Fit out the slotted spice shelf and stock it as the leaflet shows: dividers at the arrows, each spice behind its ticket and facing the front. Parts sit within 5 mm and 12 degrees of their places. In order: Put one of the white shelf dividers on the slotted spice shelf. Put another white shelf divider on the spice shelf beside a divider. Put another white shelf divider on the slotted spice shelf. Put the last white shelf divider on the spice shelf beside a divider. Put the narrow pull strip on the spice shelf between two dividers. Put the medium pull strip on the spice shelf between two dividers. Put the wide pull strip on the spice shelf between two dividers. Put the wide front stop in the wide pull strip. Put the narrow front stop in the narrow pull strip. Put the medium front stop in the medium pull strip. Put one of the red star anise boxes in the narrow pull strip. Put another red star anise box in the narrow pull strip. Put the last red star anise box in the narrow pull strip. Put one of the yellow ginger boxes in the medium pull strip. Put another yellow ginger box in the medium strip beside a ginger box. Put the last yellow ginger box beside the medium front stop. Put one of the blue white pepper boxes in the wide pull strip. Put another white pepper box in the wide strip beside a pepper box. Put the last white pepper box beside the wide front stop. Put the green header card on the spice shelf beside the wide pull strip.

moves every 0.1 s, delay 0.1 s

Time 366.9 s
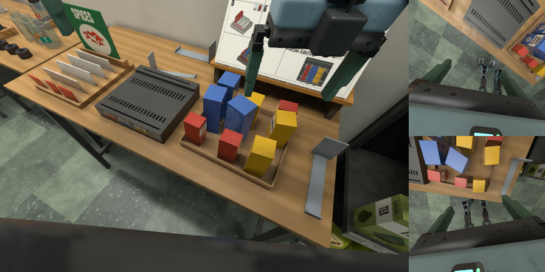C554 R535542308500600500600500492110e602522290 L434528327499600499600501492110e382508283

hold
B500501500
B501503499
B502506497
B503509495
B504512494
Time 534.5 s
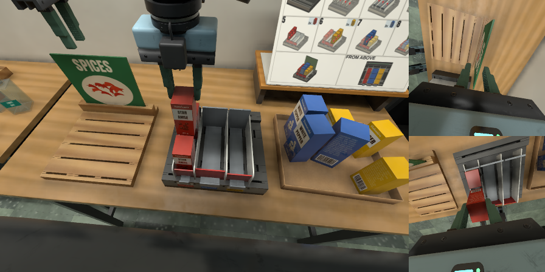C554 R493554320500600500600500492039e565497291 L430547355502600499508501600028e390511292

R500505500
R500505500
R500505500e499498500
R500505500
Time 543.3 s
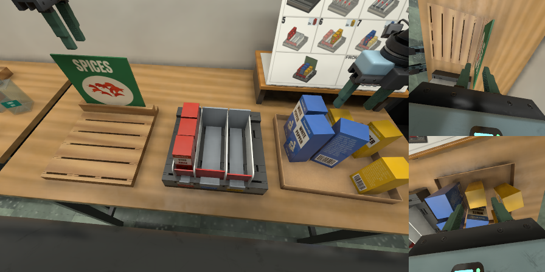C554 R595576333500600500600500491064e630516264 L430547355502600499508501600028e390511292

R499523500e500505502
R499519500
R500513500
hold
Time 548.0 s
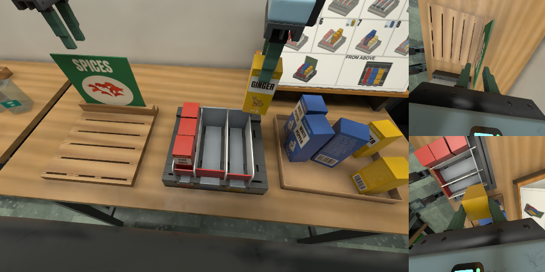C554 R530546327500600500519500598049e596501286 L430547355502600499508501600028e391511292

R487517499500492501500e494505506
R494517499500496501500
R498513500
R500508500500500500500
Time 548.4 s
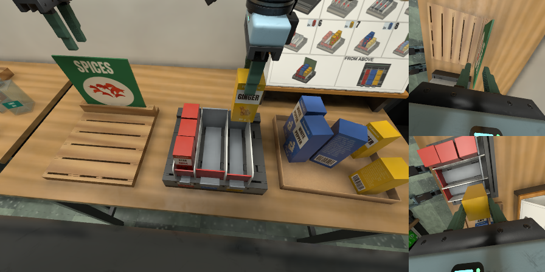C554 R525553327499600500509500600049e592504289 L430548356502600499508501600028e390512292

hold
hold
hold
R501500500
R500502501
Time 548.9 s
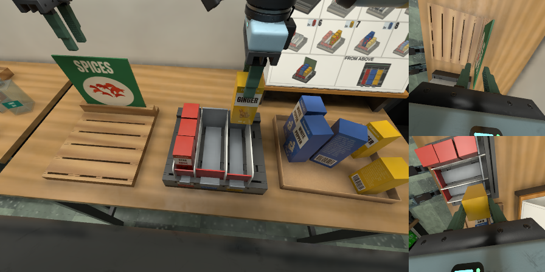C554 R525554327499600500509500600049e592505289 L430548356502600499508501600028e390512292

R500503501501500499500
R500504500
R500505500
R500505500
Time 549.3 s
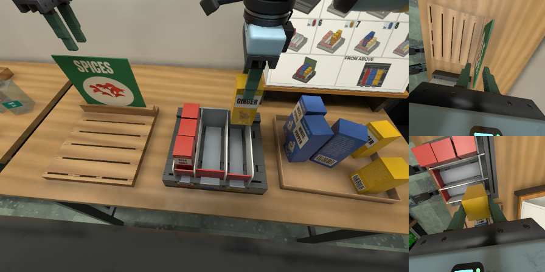C554 R525556327500600501509499600049e592505290 L430548356502600499508501600028e390512292

R500505500
R500506500
R500506500
R500505500
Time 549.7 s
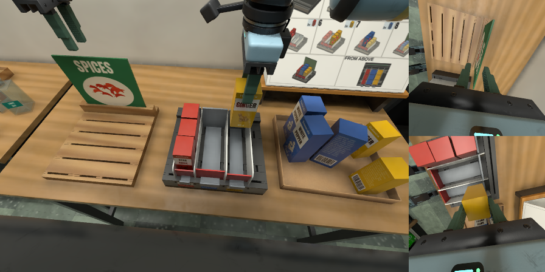C554 R525559327500600501509499600049e593507290 L430548356502600499508501600028e390512292

R499505500
R499505500
R500505500
R500505500
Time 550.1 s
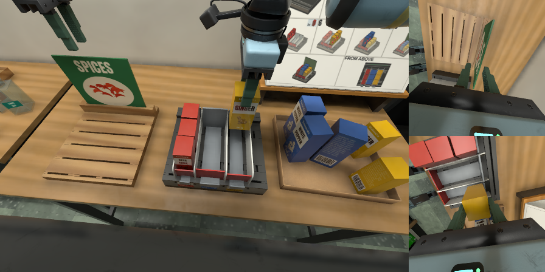C554 R525561327500600501509499600049e593508290 L430548356502600499508501600028e390512292

R500505500
R500506500
R500506500
R500505500
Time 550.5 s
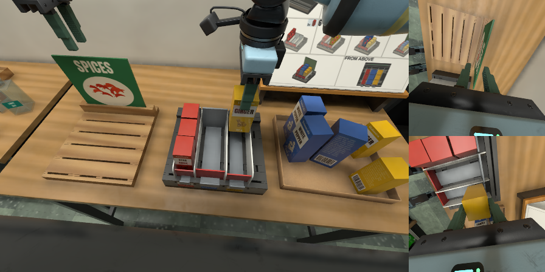C554 R525563327500600501509499600049e593509291 L430548356502600499508501600028e390512292

R500505500
R500505500
R500505500e500499499
R501505500
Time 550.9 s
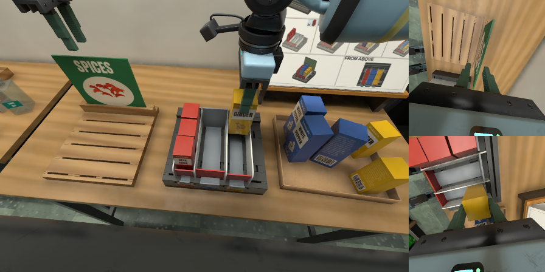C554 R525566327500600501509499600049e593510291 L430548355502600499508501600028e390512292

R500505499
R500505500
R500506500
R500506500
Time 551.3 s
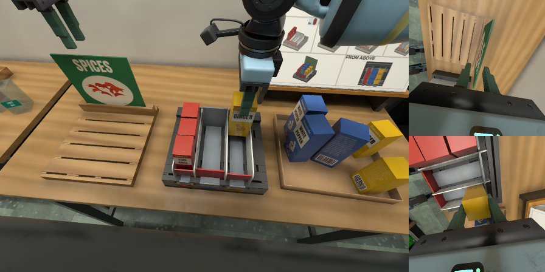C554 R525567327500600501509499600049e593510291 L430547355502600499508501600028e390511292

R500505500
R500505500
R500505500
R500506500
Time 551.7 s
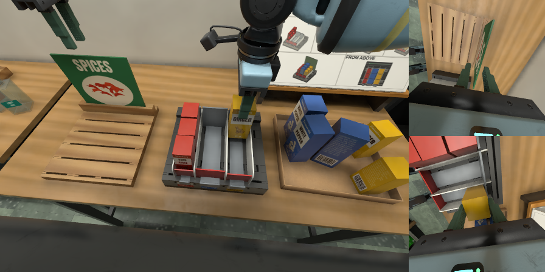C554 R525570327500600501509499600049e593511291 L430547355502600499508501600028e390511292

R500505500
R500505500
R500505500
R500505500
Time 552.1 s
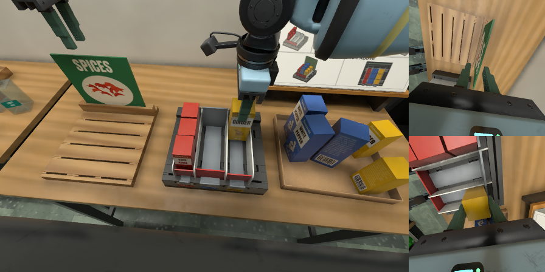C554 R525572327500600501509499600049e593513292 L430547355502600499508501600028e390511292

R500505500
R500505500
R500505500
R500504499
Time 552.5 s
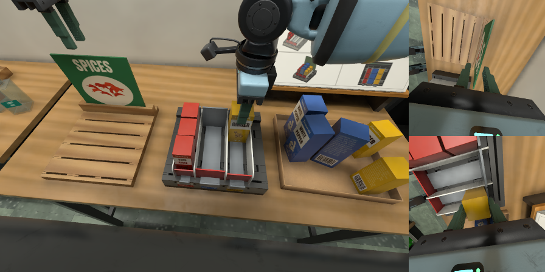C554 R525575327500600501509499600049e593514292 L430547355502600499508501600028e390511292

R500500500
hold
hold
hold
hold
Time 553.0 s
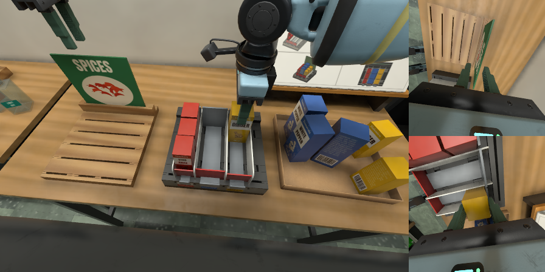C554 R525575327500600501509499600049e593514292 L430547355502600499508501600028e390511292

hold
R500500500500500500515
R500500499500500500512
hold
R500499500
hold
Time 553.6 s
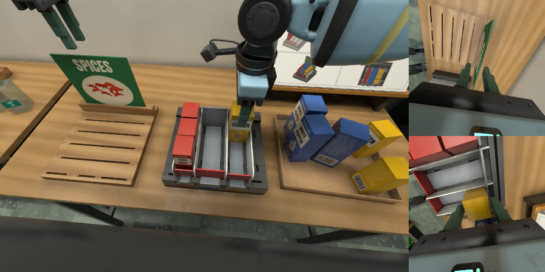C554 R525575327500600501509499600061e594514292 L430547355502600499508501600028e390511292

R500496500
R500492500
R500486500
R500480500
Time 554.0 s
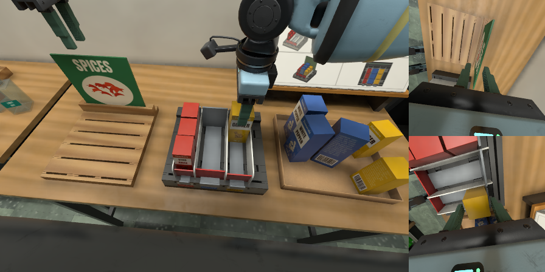C554 R525573327500600501509499600061e594513292 L430547355502600499508501600028e390511292

R500481500
R500487500
R500493500
R500497500
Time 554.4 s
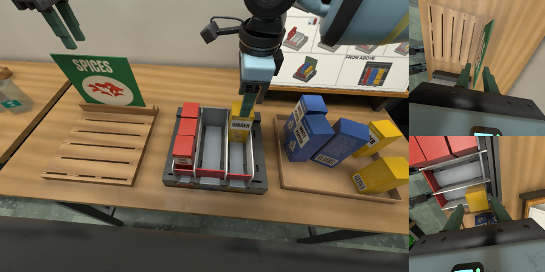C554 R525566327500600501509499600061e593511291 L430547355502600499508501600028e390511292

hold
hold
R505500498
R511500496500500500504
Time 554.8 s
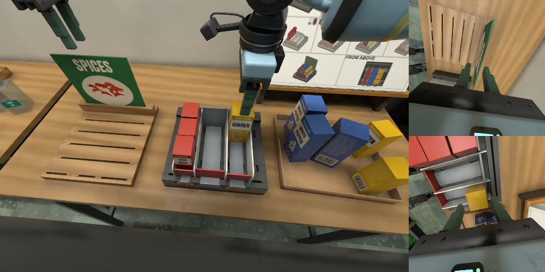C554 R525565327500600501509499600061e593510291 L430547355502600499508501600028e390511292

R519499493500499500500e517498492
R526499491
R534499488499499500500
R540500485499498500500e536502479
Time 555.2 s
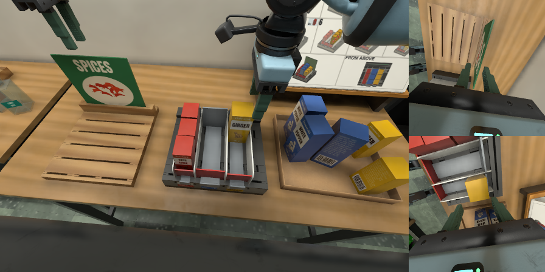C554 R533565324500600501508499600065e601510287 L430547355502600499508501600028e391511292

R543499483
R545499483500499500500
R546499483499498500500
R545499483499498500505e534506467
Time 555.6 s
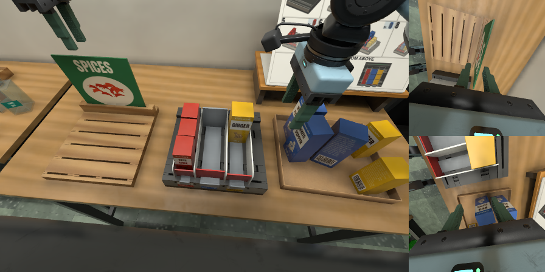C554 R551565317500600501506499600065e617513277 L430548355502600499508501600028e390512292

R545499483
R545498482500499499500
R545498483500498499500
R545499483499498500500
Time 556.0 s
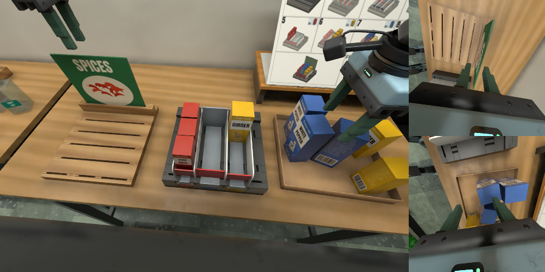C554 R571564309500600501503499600070e632516261 L430547355502600499508501600028e390511292

R545499483499498500500e521511462
R545499483
R545499483500499499500
R544501483499499500504
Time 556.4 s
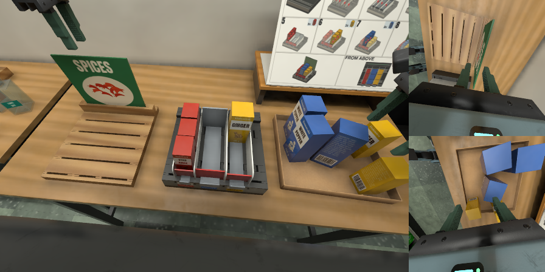C554 R591564302500600500500500600070e642522244 L430548355502600499508501600028e390511292

R537509485499499500500
R529518489500499499500
R516524494
R505526499
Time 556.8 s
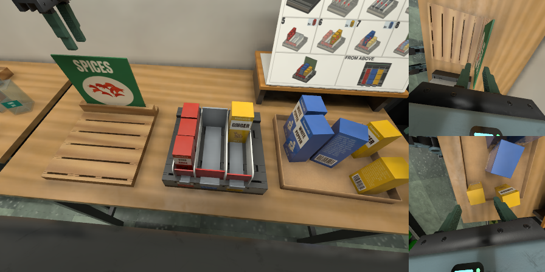C554 R608568295500600500499500600074e646529230 L430548355502600499508501600028e390512292

R500526500
R499524500
R499523500500500500503
R500522500
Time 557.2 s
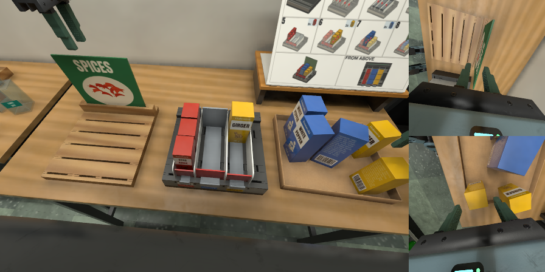C554 R609579295500600500499500600074e647532228 L430548355502600499508501600028e390512292

R500518500500500500495
R500513500
R500507501
hold
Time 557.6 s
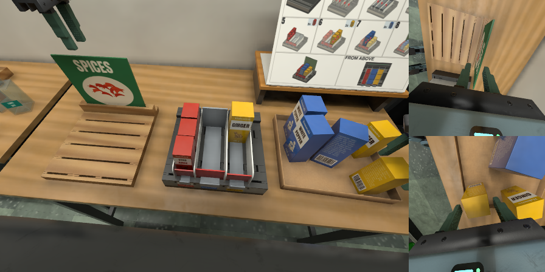C554 R609587295500600500499500600072e647534228 L430548355502600499508501600028e390511292

hold
R499500500500500500474
hold
hold
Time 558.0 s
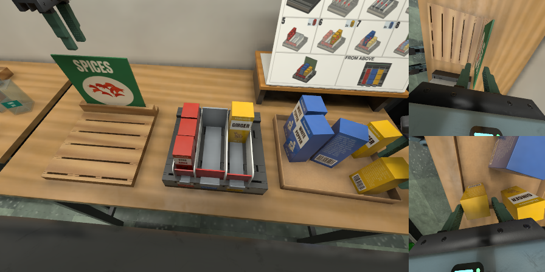C554 R609587295500600500499500600058e647534228 L430548355502600499508501600028e390512292

hold
hold
R500500500500500500494
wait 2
R500494500
R500487500
R500478500
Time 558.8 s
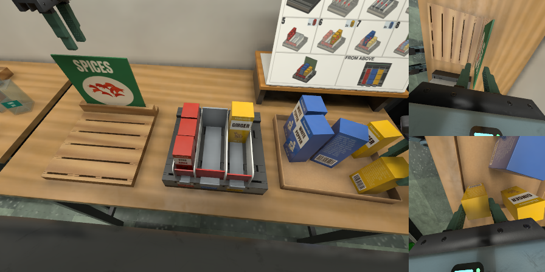C554 R609587295500600500499500600051e647534228 L430548355502600499508501600028e390512292

R500469500
R500461500
R500455500e498487505
R501452500
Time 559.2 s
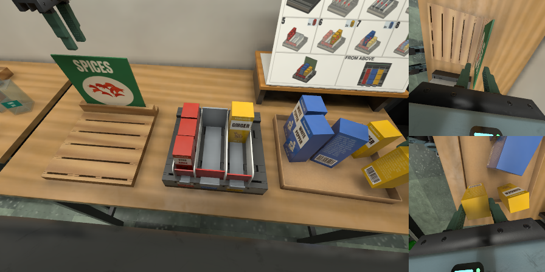C554 R609574295500600500499500600051e646531229 L430548355502600499508501600028e390511292

R499452501
R491458502500505500500
R483466503500510500500e494481515
R475481503500514500500
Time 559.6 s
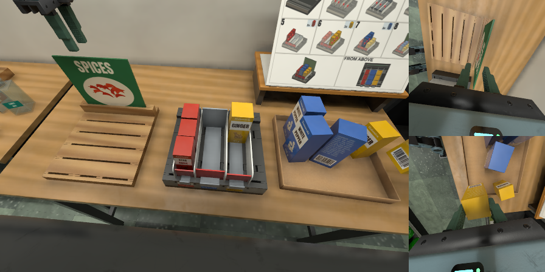C554 R607554295500600500502500600051e645526234 L430549356501600499508501600028e390512292

R470493504500517500500
R468499505500518500500
R468500505500518501500
R468500505500518501500e490487518
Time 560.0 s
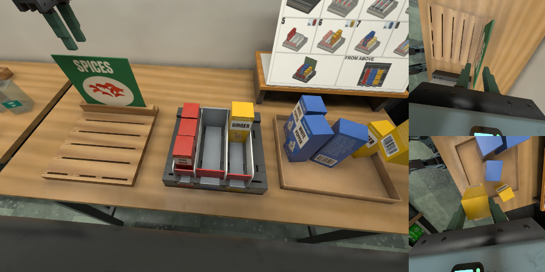C554 R595548297500600500526500597051e642519241 L430548355502600499508501600028e390512292

R468500505500518500500
R467499505500518500500
R467499505500518500500
R468500505500518500500
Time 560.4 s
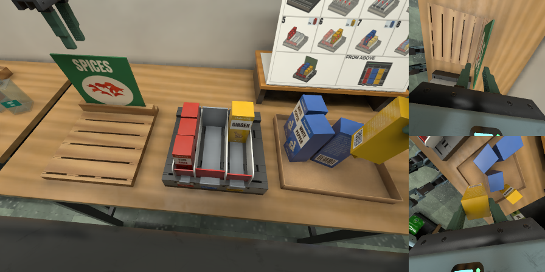C554 R581547299500600500551500586051e637512250 L430547355502600499508501600028e391511292

R468500504500518501500e484485518
R468500504500518501500
R468500505500518500500
R468500505500518500500
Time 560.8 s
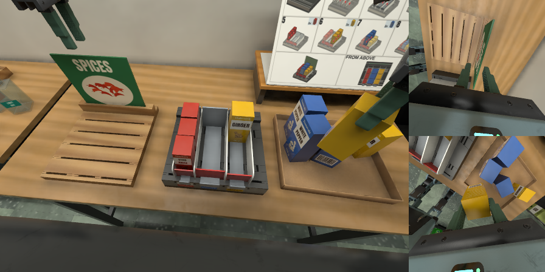C554 R566548301500600500573500568051e630506259 L430547355501600499508501600028e390511292

R468499505500518500500e479485517
R468499505500518500500
R468499505500518500500
R468500505500518500500
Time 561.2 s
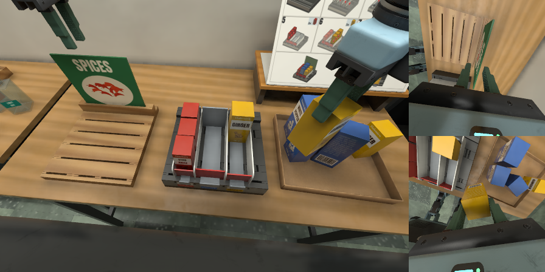C554 R552547304500600499589500546051e620500267 L430547355501600499508501600028e391511292

R468500505501518501500e477496519
R468500505501518501500
R469501505500518500500
R469501504500517500500
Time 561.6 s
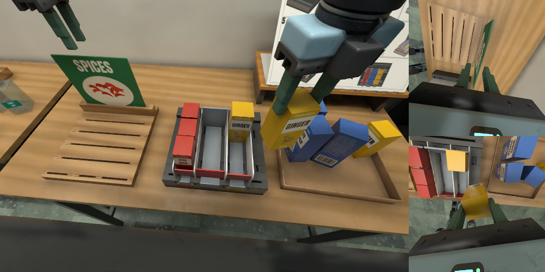C554 R538548306500600500598500519051e609497276 L430548355502600499508501600028e390511292

R471501505500516500500
R478510507500513500500
R485519509500509501500
R493522510
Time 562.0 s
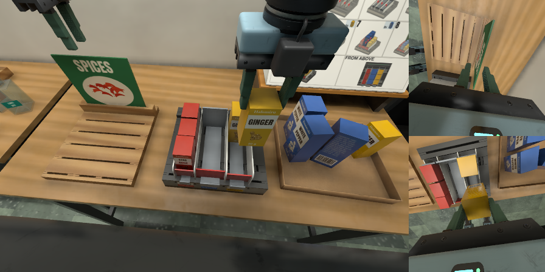C554 R526550309500600499600499495051e598495281 L430548355502600499508501600028e391512292

R499520509
R500516507e498505503
R500512505
R500506502
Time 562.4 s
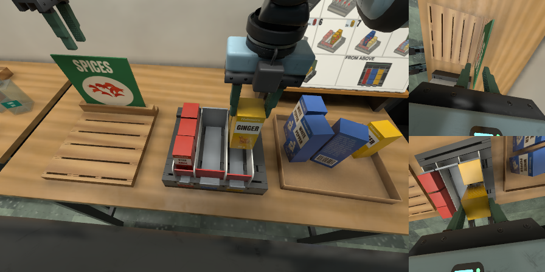C554 R524559313499600499600500492051e596498284 L430547355501600499508501600028e390511292

hold
hold
hold
R500500501
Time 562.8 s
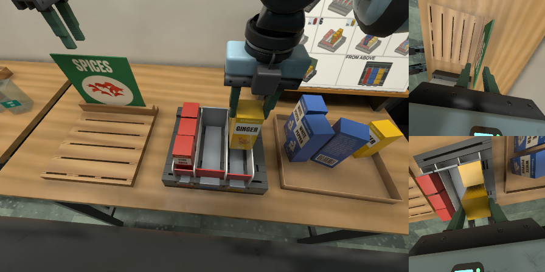C554 R524560313499600500600501492051e596499285 L430547355502600499508501600028e390511292

R500501503500501499500
R500501504501501499500
R500501503
R500502501
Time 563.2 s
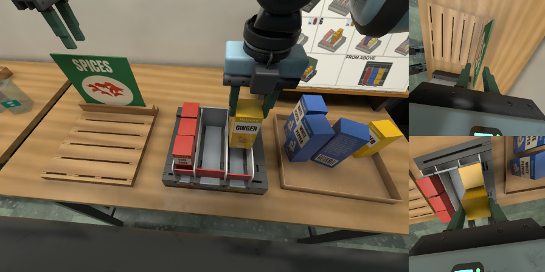C554 R524560314500600500600500491051e595499285 L430547355502600499508501600028e391511292

R500503500
R500504500
R500505500
R500506499
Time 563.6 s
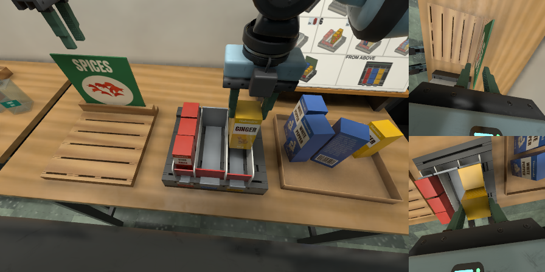C554 R524562315500600500600500491051e595499285 L430547355502600499508501600028e391511292

R500505499
R500505500
R500505500
R500505500
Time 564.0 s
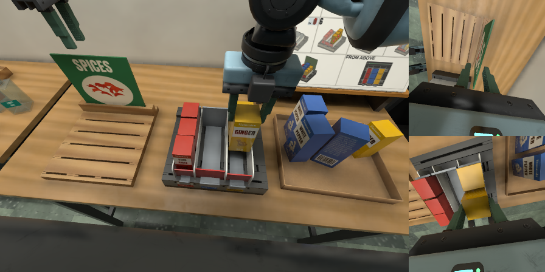C554 R524565314500600500600500491051e595500286 L430547355502600499508501600028e391511292

R500506500
R500506500
R500505500
R500505500
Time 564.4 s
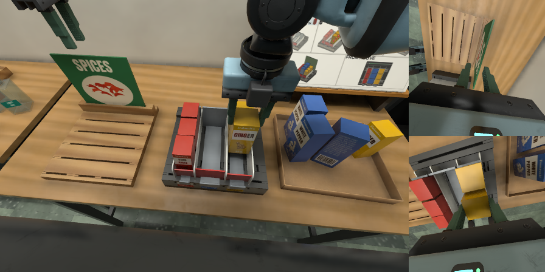C554 R524567314500600500600500491051e595502286 L430547355502600499508501600028e391511292

R500505500
R500505500
R500505500
R500505500
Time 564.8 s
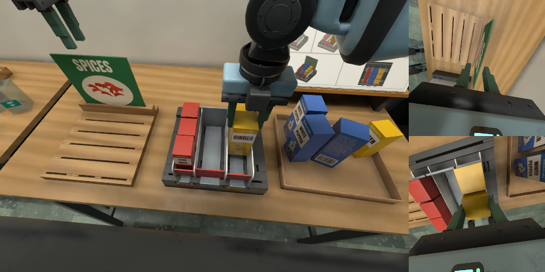C554 R524570314500600500600500491051e595503287 L430547355502600499508501600028e390511292

R500505500
R500506500
R500506500
R500505500
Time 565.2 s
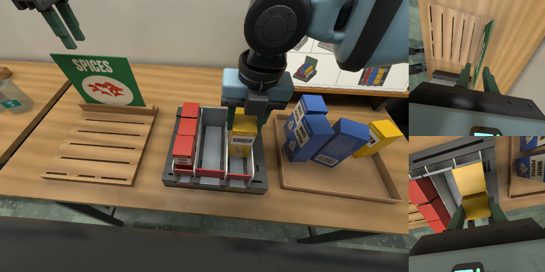C554 R524572314500600500600500491051e595504288 L430547355502600499508501600028e390511292

R500505500
R500505500e499499500
R500505500
R500503500
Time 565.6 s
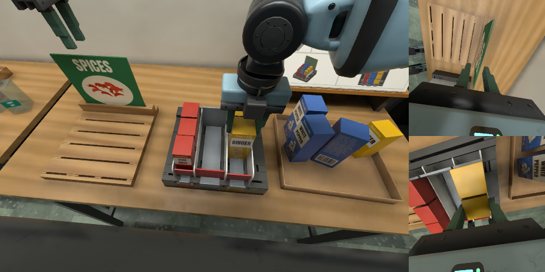C554 R524575314500600500600500491051e595505288 L430547355502600499508501600028e390511292

R500500500
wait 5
R500500500500500500514
R500500500500500500512
hold
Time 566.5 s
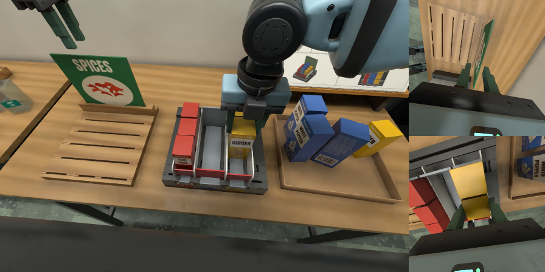C554 R524575315500600500600500491051e595505288 L430547355502600499508501600028e391511292

hold
hold
R500495500
R500490499
